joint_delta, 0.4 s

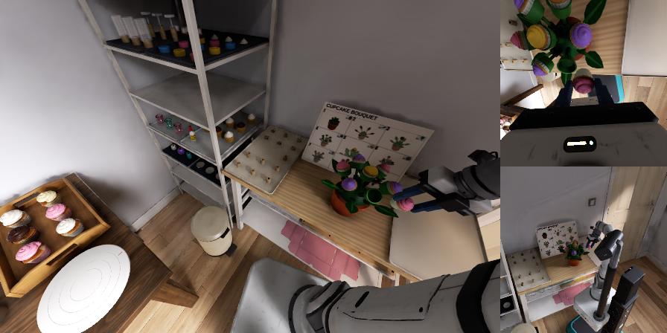R joints 37 -7 123 20 68 148, 365 -143 243, 16 28 -95, -20 -93 -31, 42. Torso joints 391. Base. Camera -2 177 641, 64 23 -74, 34 -94 0

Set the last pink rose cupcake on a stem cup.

R473466568595428587490
